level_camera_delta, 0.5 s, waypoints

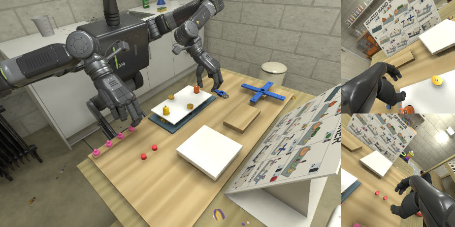R -148 354 417, 0 100 0, 72 0 -70, 37, tips 15 21 125, 23 73 126, 6 72 125, -10 40 66, -22 39 60. L 120 413 655, 0 100 -1, -84 0 54, 37, tips 15 -20 124, 24 -73 125, 6 -73 125, -10 -40 66, -21 -39 59. Base. Camera 519, -5 64 77, 100 8 0

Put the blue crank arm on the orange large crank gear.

R500500500500500500501r500500500l500500500 L556513548502405500500t500501500i500500500m499501499r500500499l499500500 B500500500
